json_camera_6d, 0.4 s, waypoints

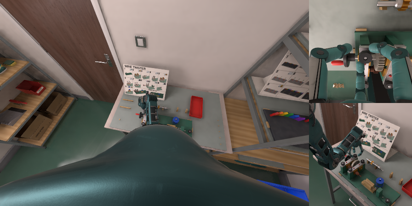R -76 54 875, 0 50 86, 75 57 -33, 40, tips 0 -28 152, 25 14 152, -25 14 152. Base. Camera 912, 0 -50 -87
{"arm": {"position": [-0.076, 0.054, 0.875], "rotation": [0.659, -0.649, 0.380, 0.752, 0.570, -0.331], "gripper": 0.040, "thumb": [0.000, -0.028, 0.152], "index": [0.025, 0.014, 0.152], "middle": [-0.025, 0.014, 0.152]}, "base": [0.000, 0.000, 0.000]}

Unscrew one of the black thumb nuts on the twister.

{"arm": {"position": [-0.052, 0.061, 0.871], "rotation": [0.659, -0.649, 0.379, 0.752, 0.571, -0.330], "gripper": 0.040, "thumb": [0.000, -0.028, 0.152], "index": [0.025, 0.014, 0.152], "middle": [-0.025, 0.014, 0.153]}, "base": [0.000, 0.000, 0.000]}
